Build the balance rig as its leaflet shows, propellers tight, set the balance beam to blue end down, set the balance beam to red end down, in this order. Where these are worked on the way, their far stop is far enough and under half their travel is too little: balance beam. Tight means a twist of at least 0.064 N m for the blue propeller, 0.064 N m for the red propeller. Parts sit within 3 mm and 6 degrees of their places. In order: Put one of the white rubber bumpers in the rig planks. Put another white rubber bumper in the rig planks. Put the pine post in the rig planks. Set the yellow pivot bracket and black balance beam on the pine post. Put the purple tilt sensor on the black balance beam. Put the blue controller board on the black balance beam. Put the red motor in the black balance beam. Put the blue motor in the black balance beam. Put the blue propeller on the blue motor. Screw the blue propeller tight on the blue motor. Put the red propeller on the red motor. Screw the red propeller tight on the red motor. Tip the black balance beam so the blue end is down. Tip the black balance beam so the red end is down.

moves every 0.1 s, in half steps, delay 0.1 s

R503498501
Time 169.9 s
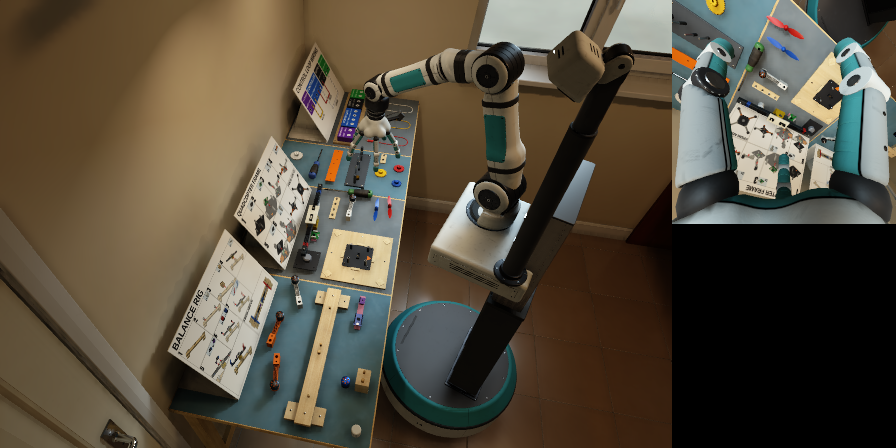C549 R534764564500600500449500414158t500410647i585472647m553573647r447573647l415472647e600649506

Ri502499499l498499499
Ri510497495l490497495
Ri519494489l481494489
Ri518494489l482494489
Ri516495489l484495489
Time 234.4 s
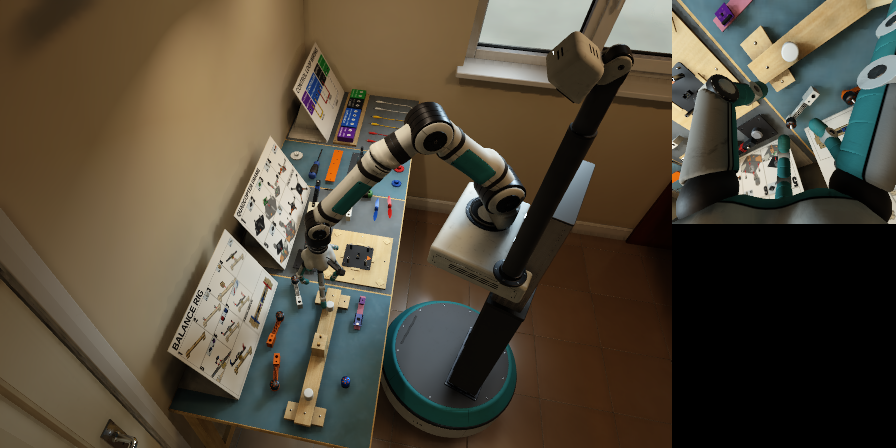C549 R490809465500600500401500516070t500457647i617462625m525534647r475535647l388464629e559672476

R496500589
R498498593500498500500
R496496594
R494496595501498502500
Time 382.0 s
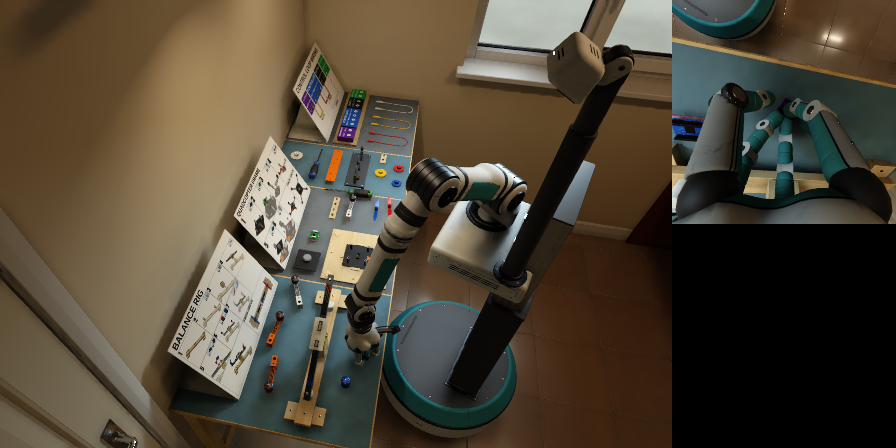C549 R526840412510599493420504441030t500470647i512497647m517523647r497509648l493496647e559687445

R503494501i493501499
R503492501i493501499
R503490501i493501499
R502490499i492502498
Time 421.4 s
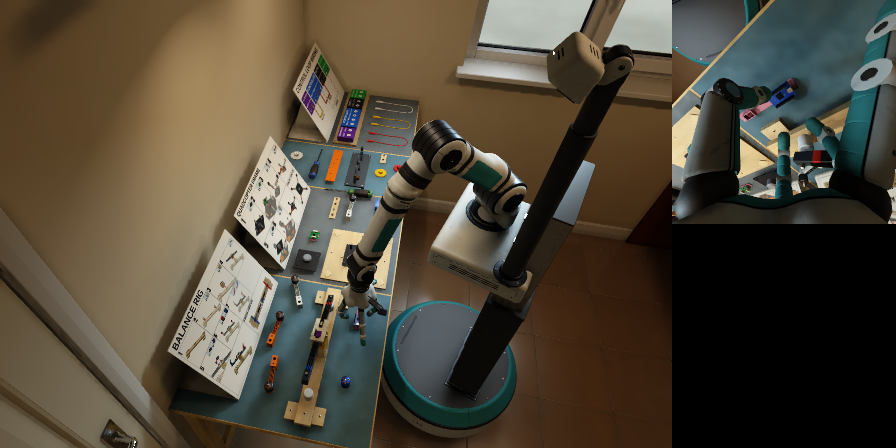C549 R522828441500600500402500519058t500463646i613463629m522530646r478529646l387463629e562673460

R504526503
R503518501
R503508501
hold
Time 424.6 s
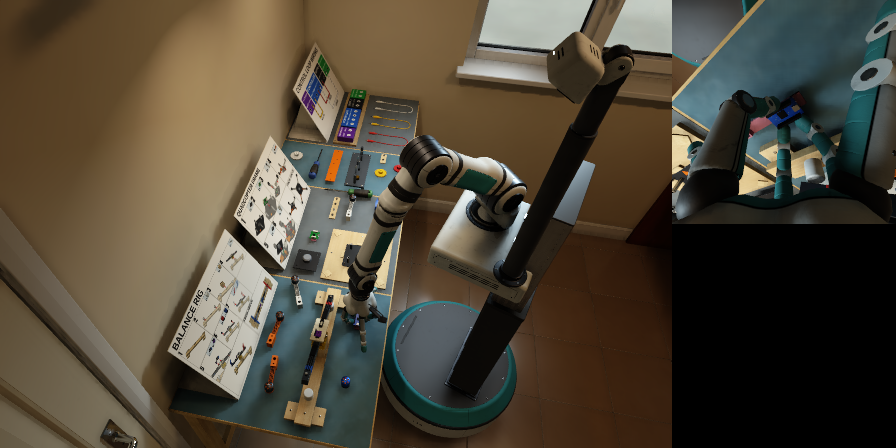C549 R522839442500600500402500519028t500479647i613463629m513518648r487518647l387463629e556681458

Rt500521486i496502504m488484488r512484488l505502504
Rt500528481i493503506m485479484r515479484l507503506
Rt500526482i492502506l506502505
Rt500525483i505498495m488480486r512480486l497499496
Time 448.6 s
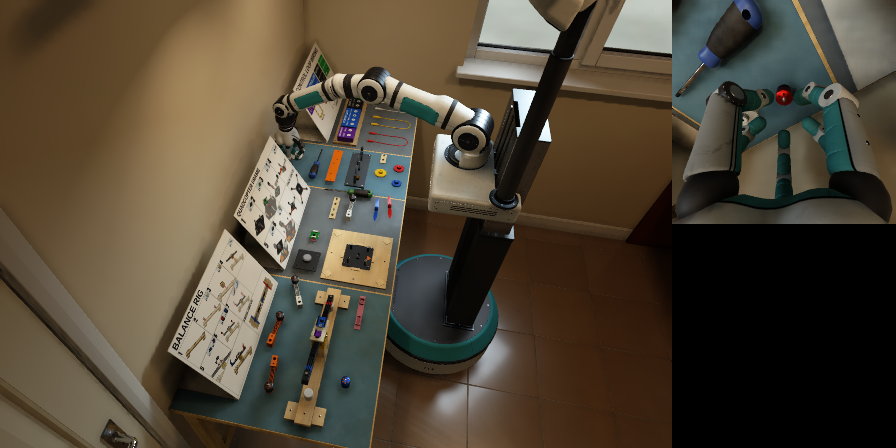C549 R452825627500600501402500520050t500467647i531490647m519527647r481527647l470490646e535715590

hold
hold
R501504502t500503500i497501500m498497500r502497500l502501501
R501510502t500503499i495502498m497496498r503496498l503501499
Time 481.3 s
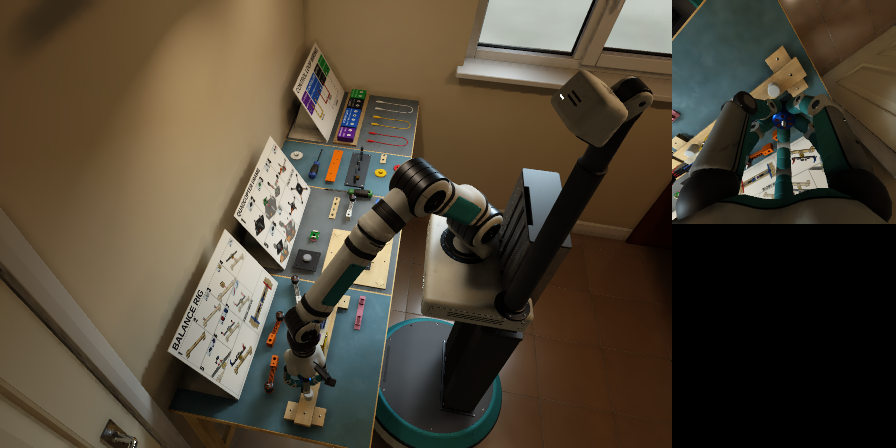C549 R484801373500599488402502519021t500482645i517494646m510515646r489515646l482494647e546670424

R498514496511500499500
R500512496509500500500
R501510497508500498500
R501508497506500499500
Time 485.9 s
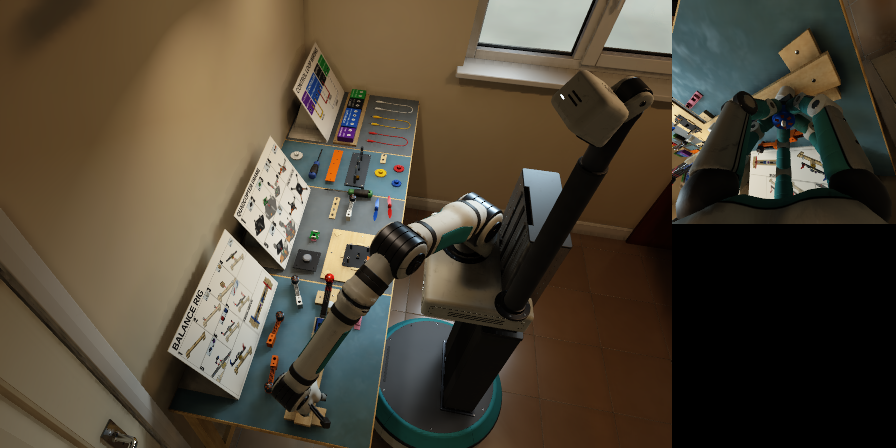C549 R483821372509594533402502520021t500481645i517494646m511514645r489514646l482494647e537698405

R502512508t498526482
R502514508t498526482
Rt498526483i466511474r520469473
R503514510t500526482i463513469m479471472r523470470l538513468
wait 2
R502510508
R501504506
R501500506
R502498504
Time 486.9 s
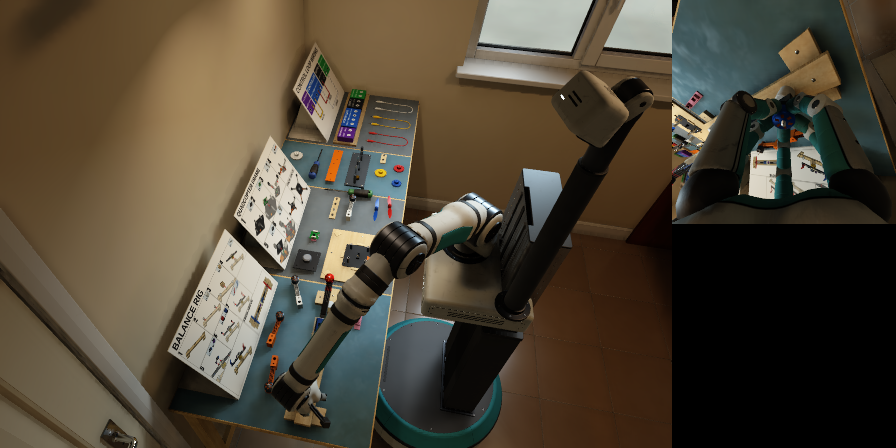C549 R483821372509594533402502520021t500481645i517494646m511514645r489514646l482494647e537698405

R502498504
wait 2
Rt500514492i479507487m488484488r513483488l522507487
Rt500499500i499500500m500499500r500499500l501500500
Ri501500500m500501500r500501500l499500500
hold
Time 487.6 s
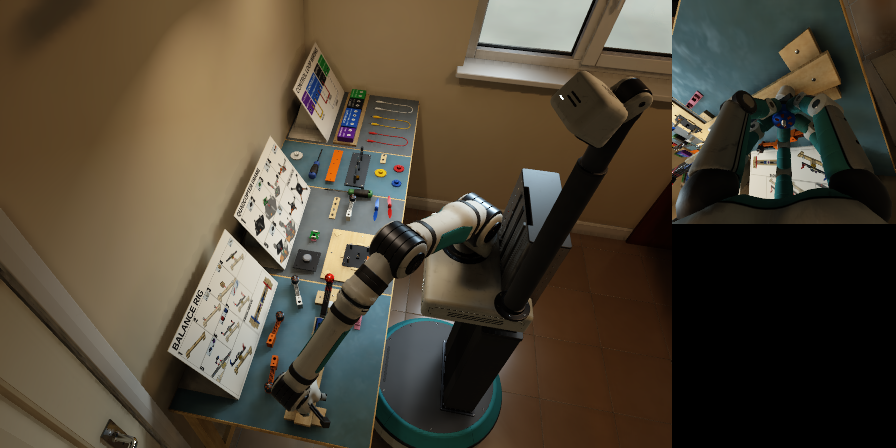C549 R483821372509594533402502520022t500480646i518493647m511515646r489515646l482493647e537697405

Rt500500499m500500499r500500499
Ri500500499m500500499r500500499l500500499
Rt500496499i504499499m502504499r497504499l496499499
Rt500490500i510497499m505509500r494509500l489497499
Rt500485501i515496499m508512501r492511501l486496500
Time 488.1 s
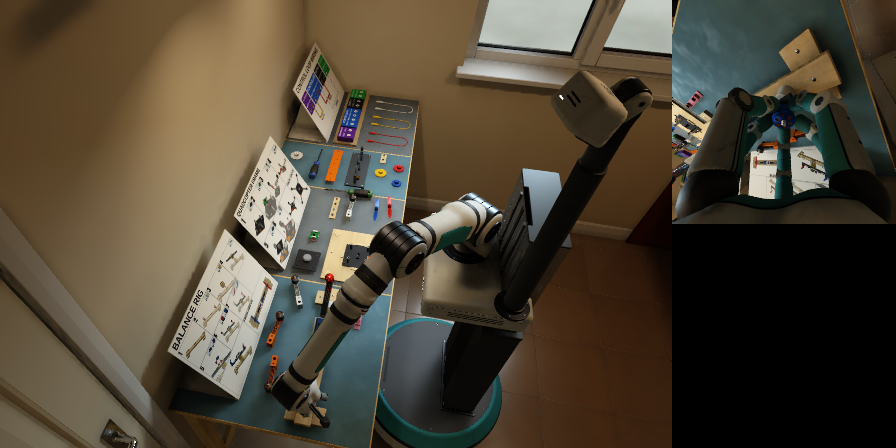C549 R483821372509594533402503520029t500476645i522492646m513518645r487518645l479493646e537697405

Rt500489501i512497500r493509501
Rt500496501i506498501
Rl498500500
hold
hold
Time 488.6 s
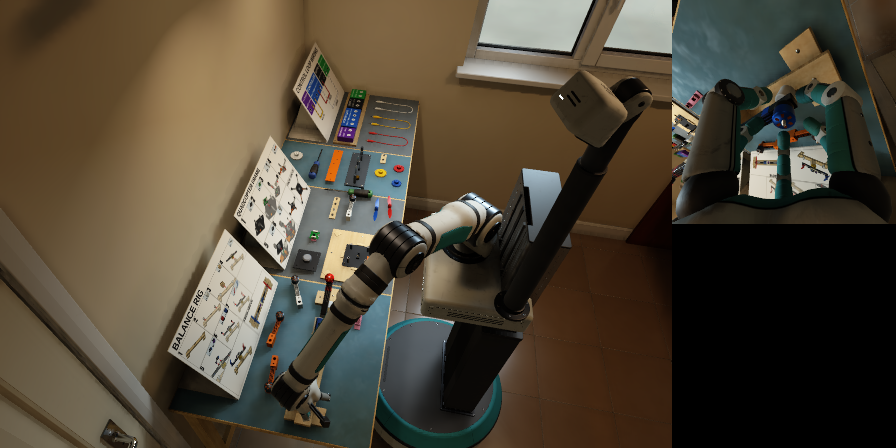C549 R483821372509594533402503520054t500465647i534489647m521529646r479528646l466489647e537697405

hold
R503496501
R502494499
R502492499
R504490498
R503486496
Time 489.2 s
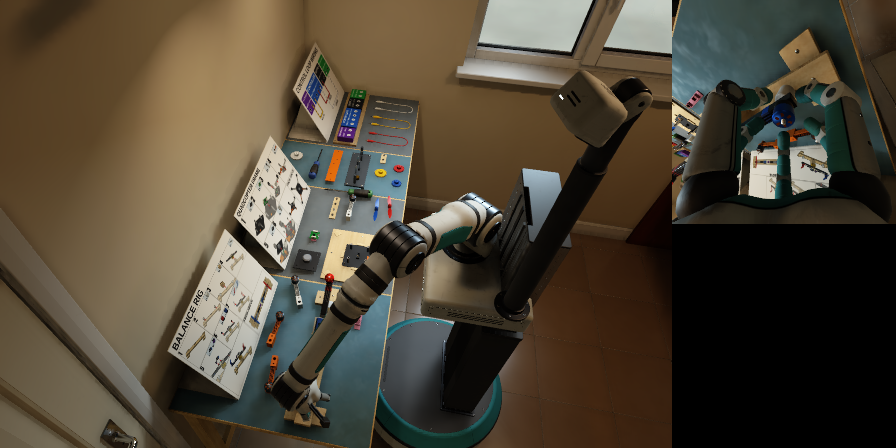C549 R483820372509594533402503520054t500465647i534489647m521529647r479528646l466489647e537697405

R502480495
R501476493
R500474491
R501472493
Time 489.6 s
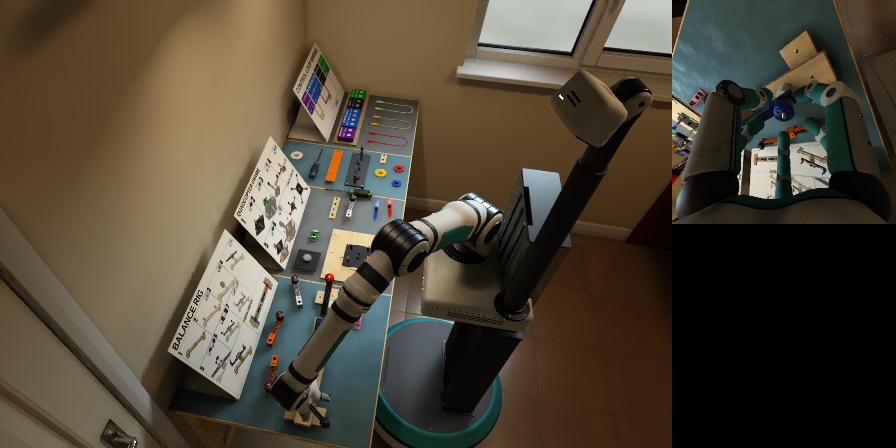C549 R483817370509594533402502520054t500465647i534489647m521529647r479528646l466489647e538696405

R501472493
R500470491
R501476493
R502488499
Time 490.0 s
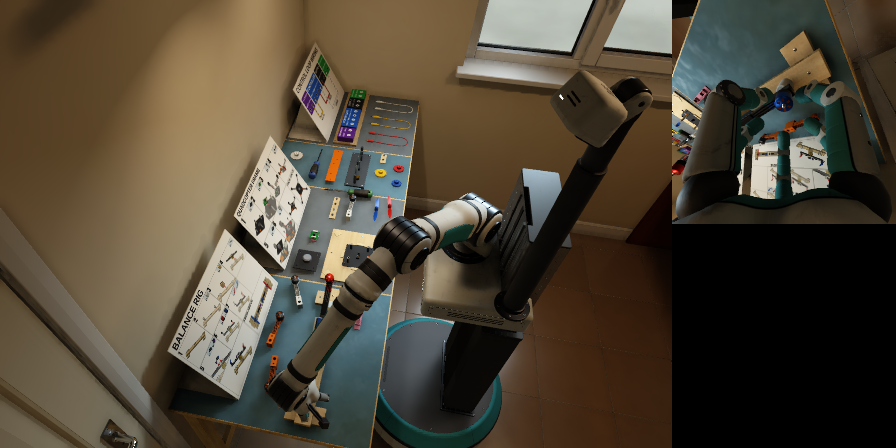C549 R483811368509594533402502520054t500465647i534489647m521529647r479528646l466489647e539694405

hold
hold
hold
R503498501t500497501i504499501m502502501r499502501l496498501
Rt500484504i518494503m509512504r491513504l482494504
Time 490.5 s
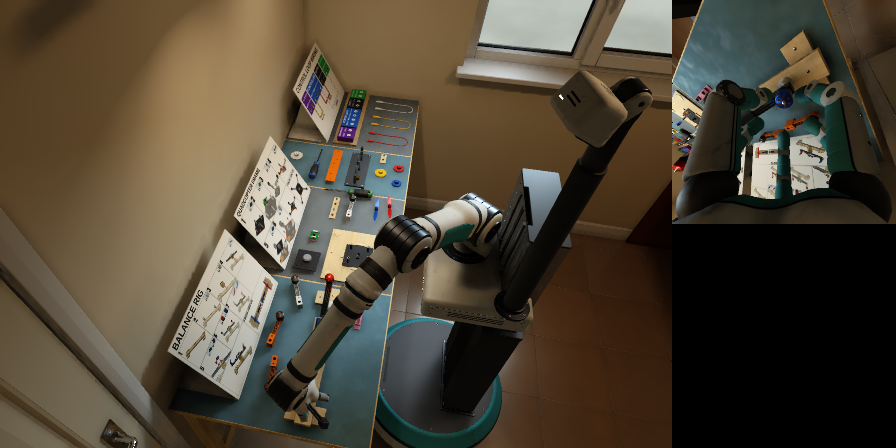C549 R482809368509594533402503520054t500465647i534489647m521529647r479528646l466489647e539693405

Rt500466505i545486502m520528505r480528505l455485502
Rt500456501i563480490m525534501r472538501l437480490
Rt500463496i555482484m524532496r478530497l445482484
Rt500476495m515521495r486520495
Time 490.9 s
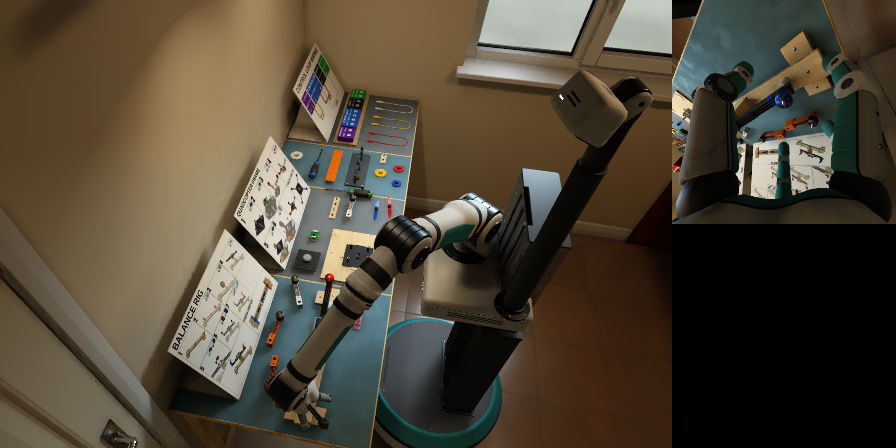C549 R482810368509594533402503520129t500426651i584473647m542557651r457559651l416473647e539693405

Rt500488496
Ri511497491r497505498l489496491
hold
R504490503t500509500m498498499r501498499
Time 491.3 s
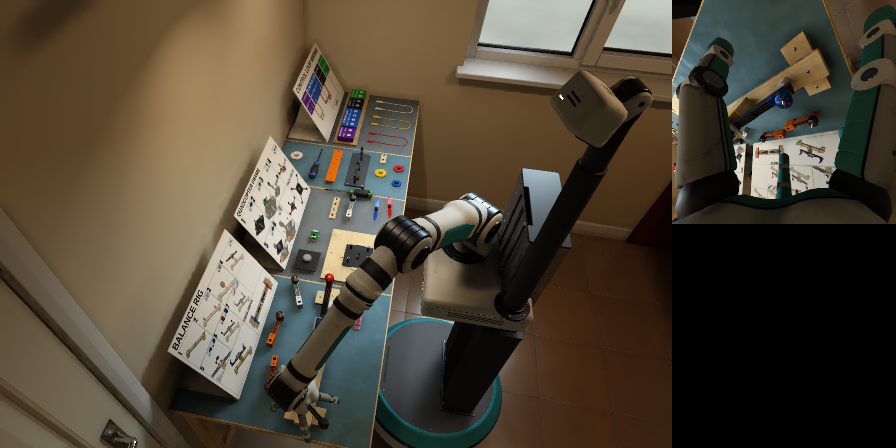C549 R482810368509594533402503520158t500409646i608465633m553573647r448572647l391464633e539693405

R509474504497498499500t500513500m496495499r504495499
R515454512494496501500t500513500m495492500r505492500
R521436523492496502500t500509500m494492500r506492500
R528430537487496502500t500506500m494491500r506492500
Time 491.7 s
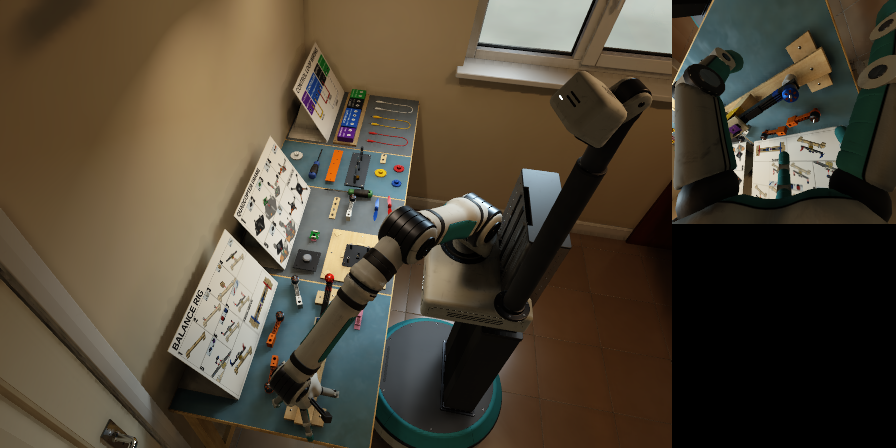C549 R484803369508595530402503518144t500423647i612464629m548566647r452566647l387463629e541688408

R534434554484498504500t500505500m494491500r506491500
R537440569482502505500t500504500m494491500r507491500
R537448578480502506500t500505500m493491500r507491500
R535456586480502506500t500506500m493491500r507491500
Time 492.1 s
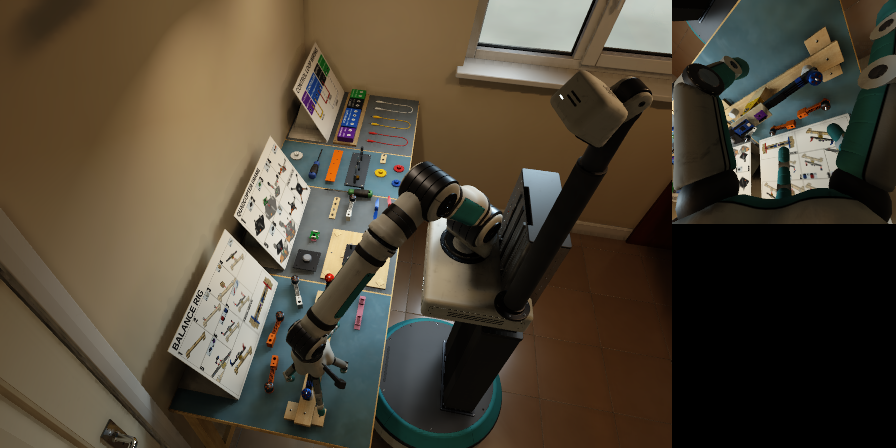C549 R491789381504598518401502517123t500429647i612464629m541555647r460555647l387463629e551669420

R534464588484502504500t500507500m493491500r507490500
R533470591486502503500t500507500m493491500r507490500
R533476595486502503500t500508500m493491500r507490500
R534480597489502501500t500508500m493490500r507490500
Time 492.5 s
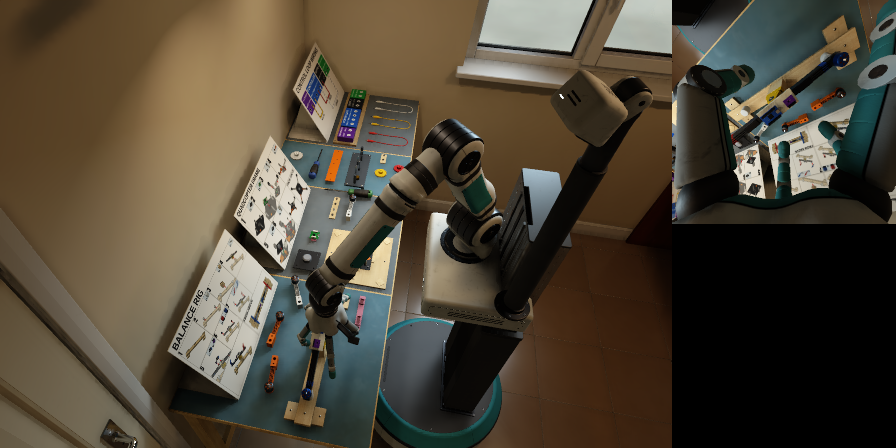C549 R498782401501600504402500518099t500438647i612464629m532545647r468544647l387463629e563655437

R531482596494502501500t500508500m493490500r507490500
R528486594t500508500m493490500r507490500
R528488594t500509500m493490500r507490500
R523490594t500511500m493490500r507491500
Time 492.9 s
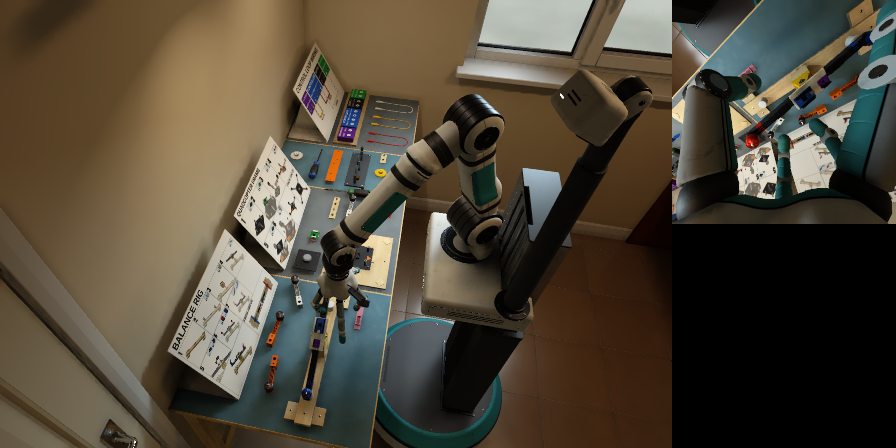C549 R505779422500600499402500519074t500448647i612464629m524534647r476533647l387463629e574648449

R521492595t500511500m493490500r507490500
R520494596t500511500m496495500r503495500
R518496596t500511500m496495500r503495500
R517496599t500511500r502497500
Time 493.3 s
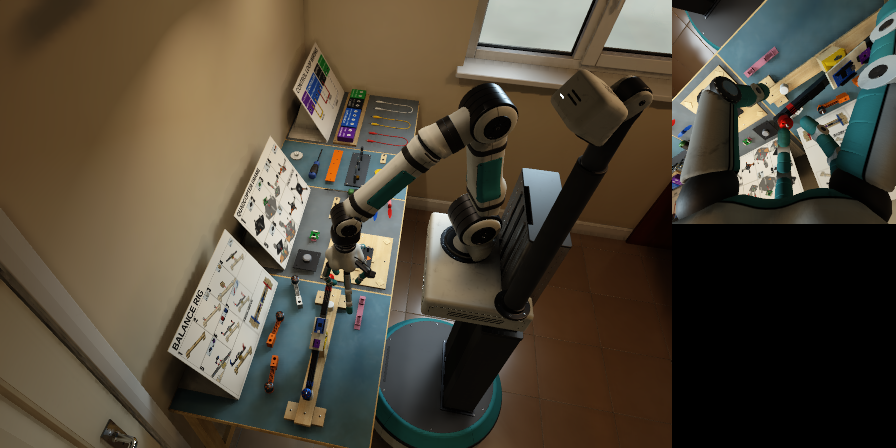C549 R509777442500600499402500519050t500461647i612464629m517524647r483524647l387463629e583646456

R520496602t500511500
R522498601t500507497i499500501m495493497r505494497l501501501
R521502599t500501500i500499500m500499500r501500500l500500499
R521506599t500502500l500500499
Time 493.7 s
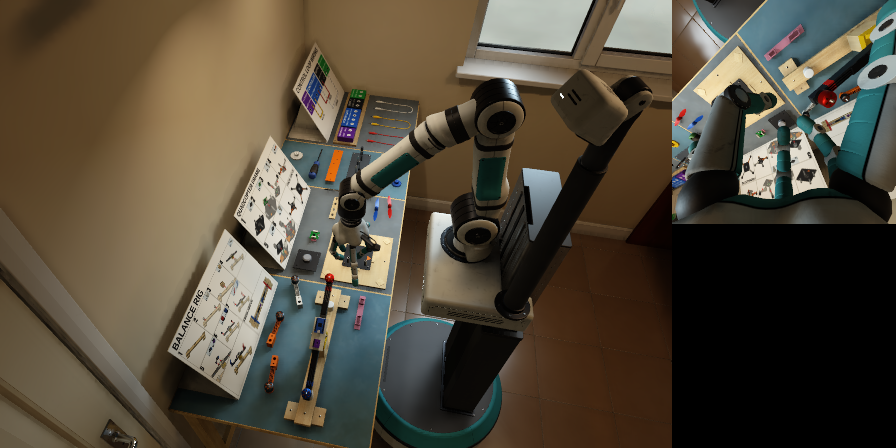C549 R514777464500600499402500519034t500473645i612464630m514519646r486519646l388464630e588645459

R522512596m502502501
R522514596r499501500l499500499
R522514596502496499500l500500501
R522516596502494499500
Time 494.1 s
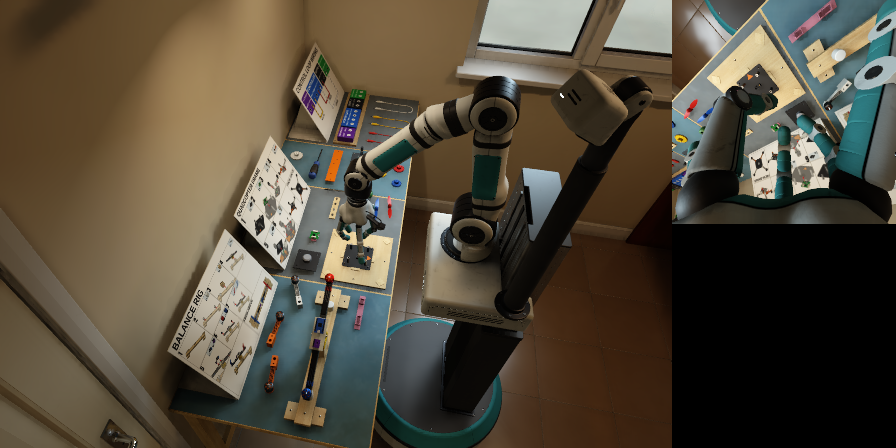C549 R519780485500600499402500518036t500474646i612463629m515521647r485521647l388463629e587646462

R523520598504494500500l500500501
R525522597504494500500
R528526594502492499500
R528528591502492499500l499500499
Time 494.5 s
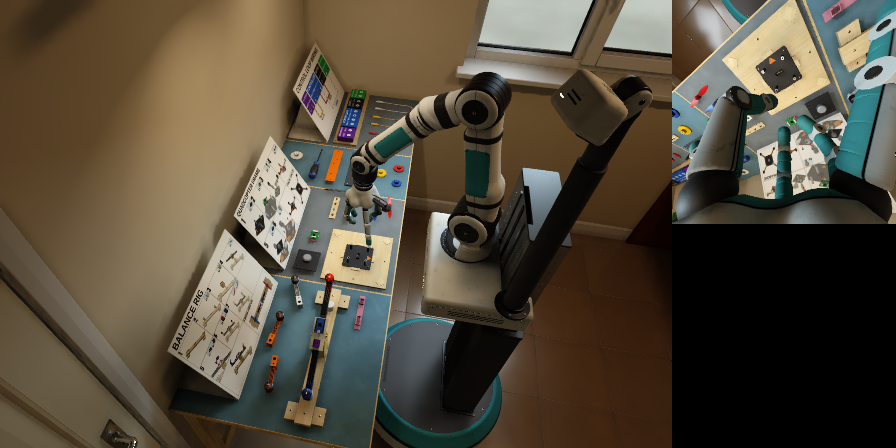C549 R524785506500600500401500513036t500474646i612463629m515521647r485521646l388464630e583647468

R528530589502494499500
R528534589502494499500
R526536590502492499500l498499498
R526536590502492499500
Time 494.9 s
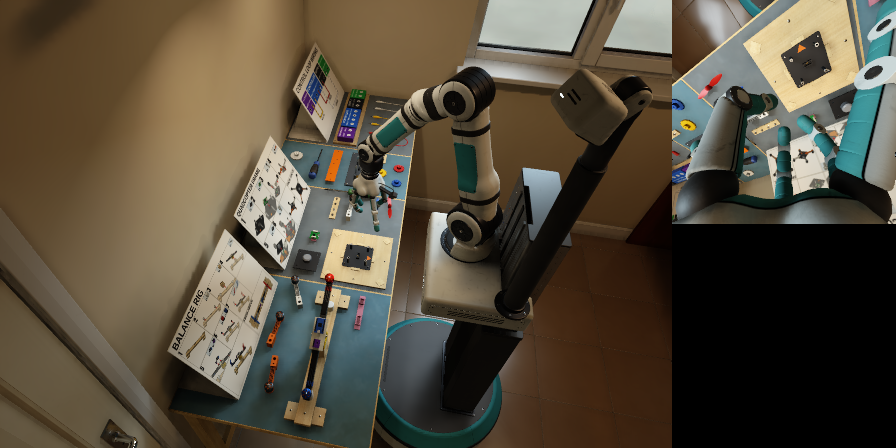C549 R531792526500600499400500508036t500474646i612463629m515521647r485521646l389464631e576650479

R527536587502492499500
R526540586503492501500
R524546582503490501500
R523552576502492499500
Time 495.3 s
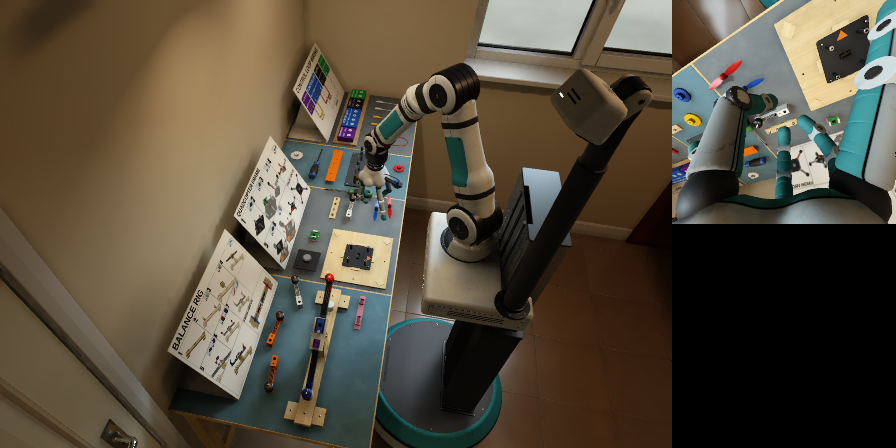C549 R536800545500600499400500502036t500474646i612463629m515521647r485521646l387463629e572655493

R524556573502496499500
R524564569
R522572561
R516572550
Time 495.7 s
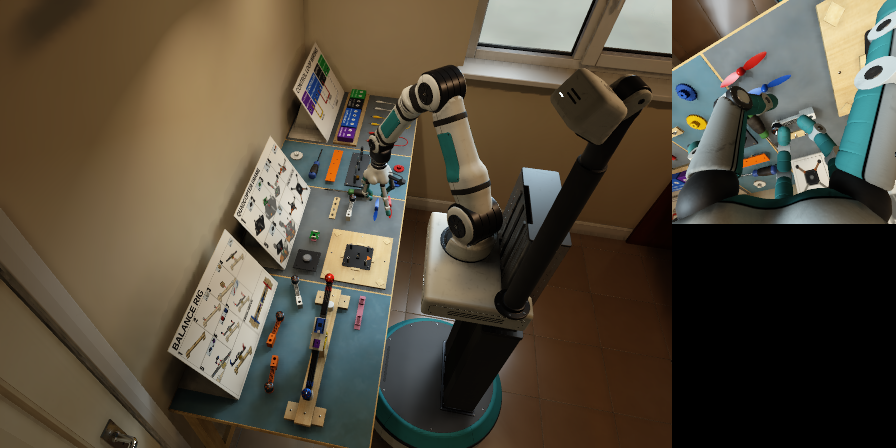C549 R541814560500600499400500499036t500474646i612463629m515521647r485521646l387463629e569665508

R512566537
R509554522
R508542512
R508526507
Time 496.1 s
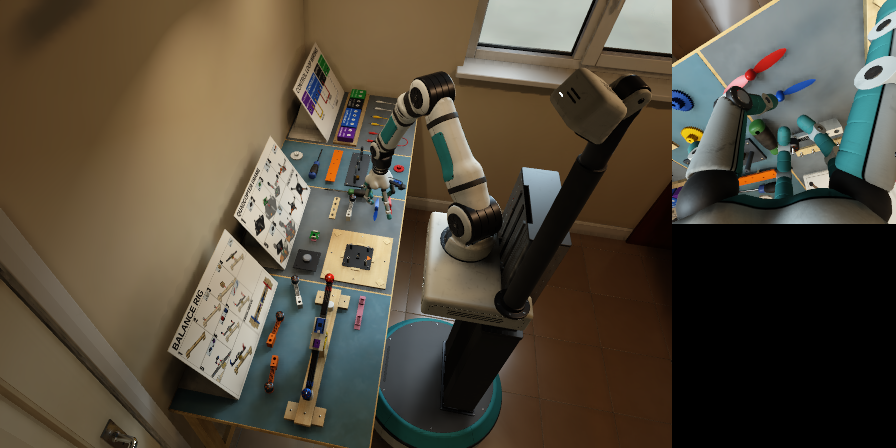C549 R544828568500600499400500499036t500474646i612463629m515521647r485521646l387463629e567677520

R505510502
hold
hold
hold
hold
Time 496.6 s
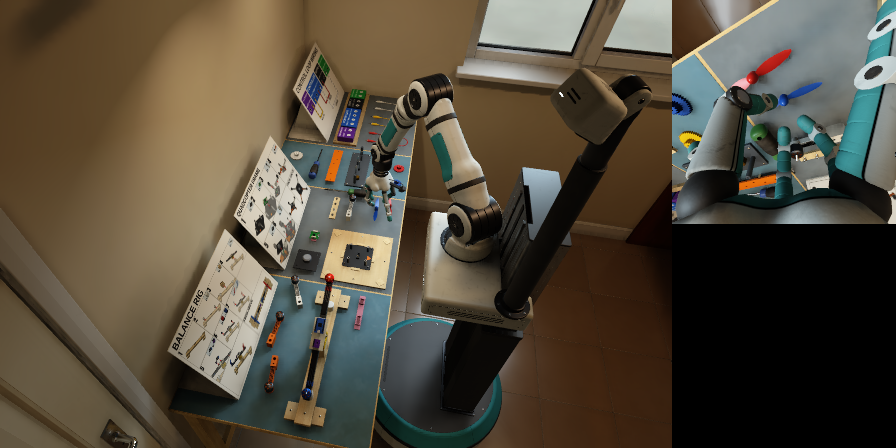C549 R545830568500600500400500499036t500474646i612463629m515521647r485521646l387463629e567679522

R500498496
hold
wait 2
R502504499m499499500
R502508499t500504499i499501501m497496499r502497499l501500501
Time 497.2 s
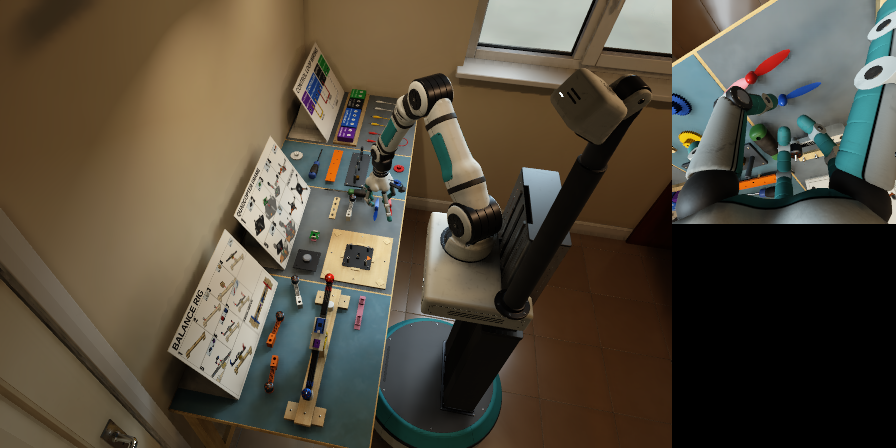C549 R544830568500600500400500499036t500474646i612463629m515521647r485521646l387463629e566679522

R500512500t500501500i500501500m499499500r500499500l501500500
R500518500t500502499m498498499r501498499
R502522499t500506497i497501503m496495497r504495498l502501502
R502526499t500499500i501500499m499500500r500501500l497500498
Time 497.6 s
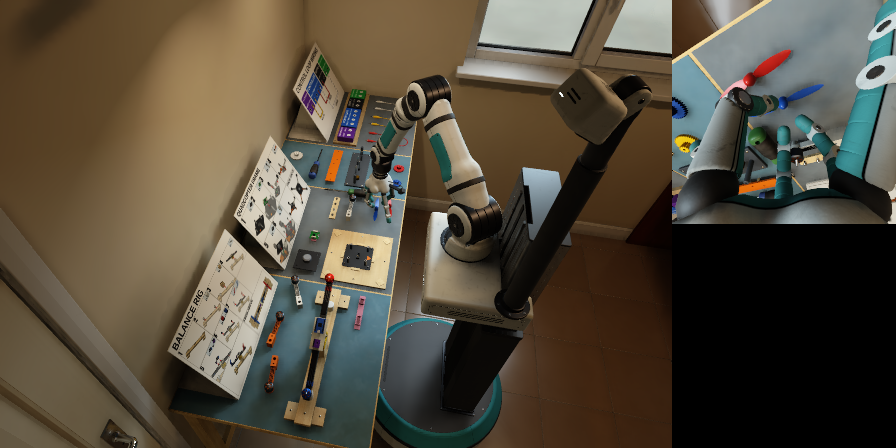C549 R544834568500600500400500499032t500476646i612464630m514519646r486520646l390464631e566682524

R500524500t500502499i499500501m498498499r501498499l497499498
R499520498t500505498i496501503m497496498r502496498l501500501
R500512500t500507497i494502505m497495497r504495497l506502505
R500508500t500505498i494502505r503496498l508503507
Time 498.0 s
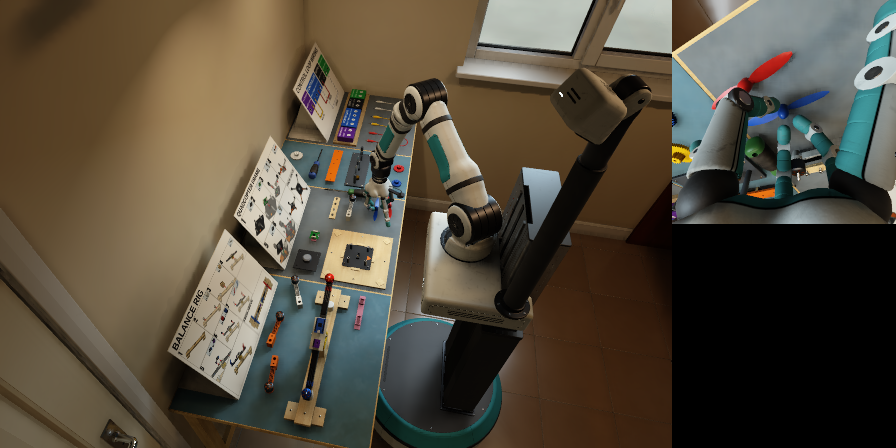C549 R544839569500600500400500499025t500480644i611464631m511516645r487517645l389464631e564686526

Rt500493504i505498496m504505503r497504503l496499496
hold
hold
Rt500498501m502503501l496499496
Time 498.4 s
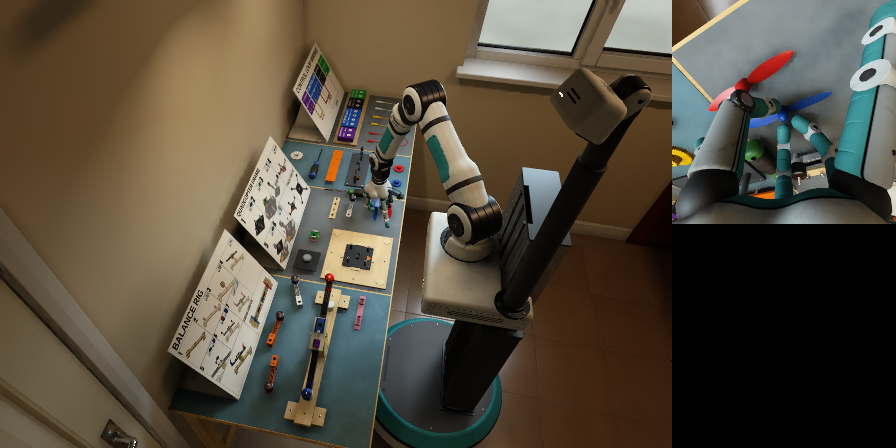C549 R544840569500600500400500499026t500478646i611464631m512516645r487517645l392465633e564687527

Ri501500499l497499498
R504500498
R507502496l496499496
hold
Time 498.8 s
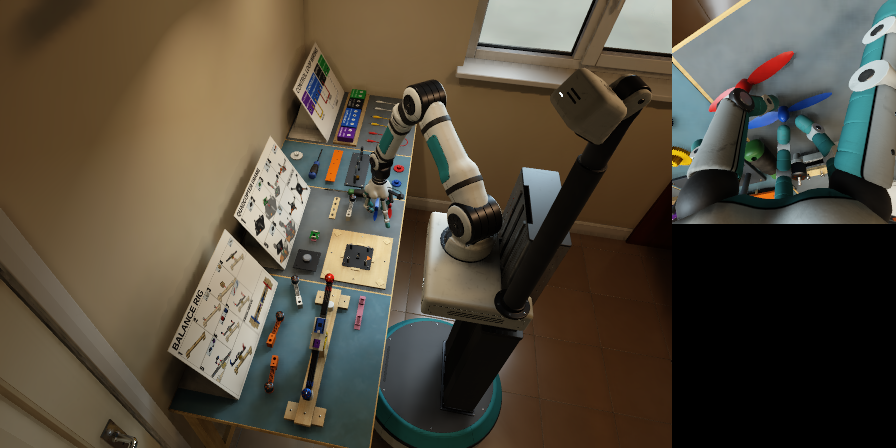C549 R544841569500600500400500499031t500476647i611464631m514519646r486519646l389464631e564687527

Rl498499498
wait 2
Rt500504500m498497500r502498500
Rt500505500m497496500r503496500
Rt500505500
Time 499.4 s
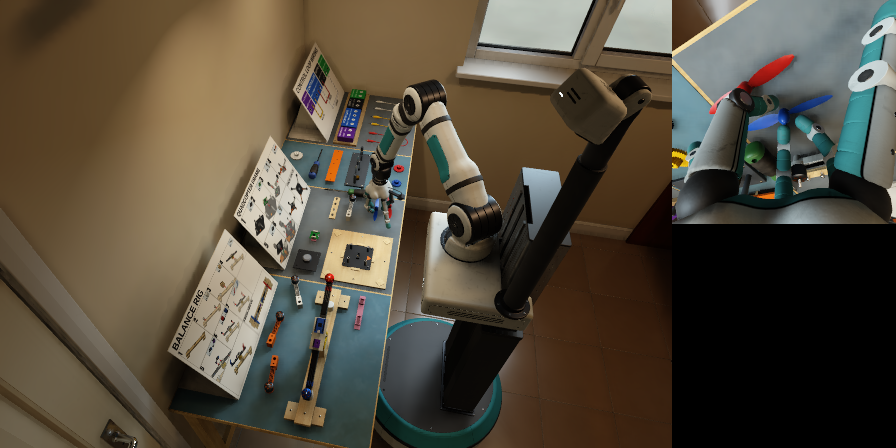C549 R545841569500600500400500499030t500477647i611464631m513519646r486519647l387463629e564687527

Rt500505500m497496500r503496500
Rt500505500m497496500r503496500
Rt500505500m497496500r503496500
Rt500506500m497496500r503496500
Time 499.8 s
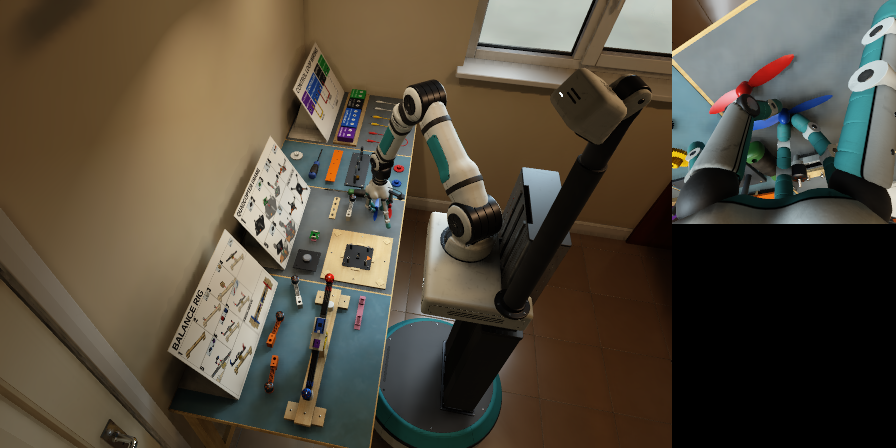C549 R545841569500600500400500499018t500484647i611464631m510514647r490514647l387463629e564687527

Rt500506500m497496500r503496500
Rt500501499m499499499r501499499
Rt500506495i501500499m497495496r504495496l502501502
Rt500512492i498501502m494491493r507491493l506502505
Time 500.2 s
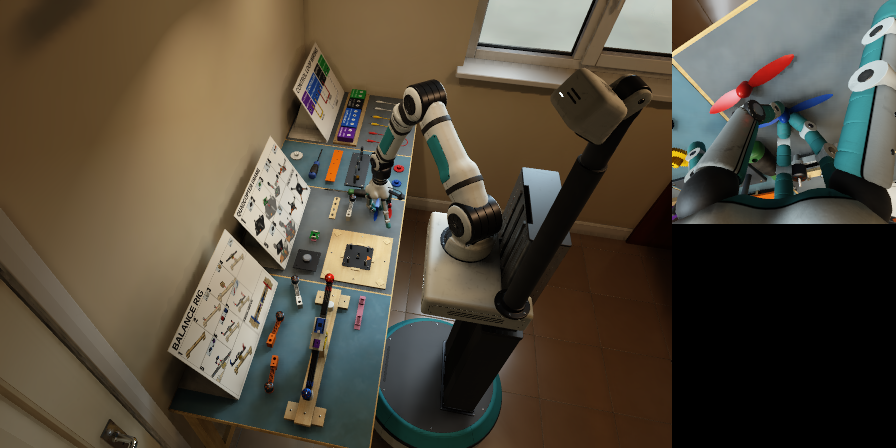C549 R545841569500600500400500499012t500487648i611464631m508512648r491512648l387463629e564687527

Rt500516490i494502505m492489492r508488492
Ri493502506l506502505
Ri493502506l506502505
Ri494502505l506502505
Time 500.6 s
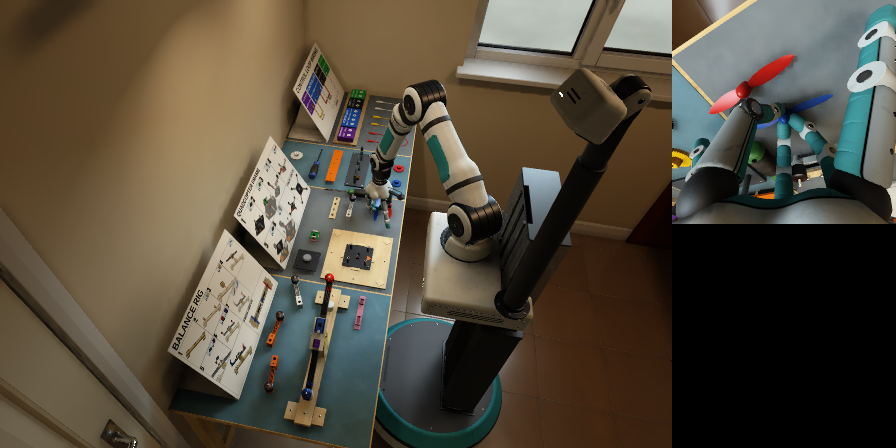C549 R545841569500600500400500499010t500488646i606466635m508511646r492511646l392465633e564687527

Rl506502504
Rl506502504
Rt500514492l506502504
Rl507502504
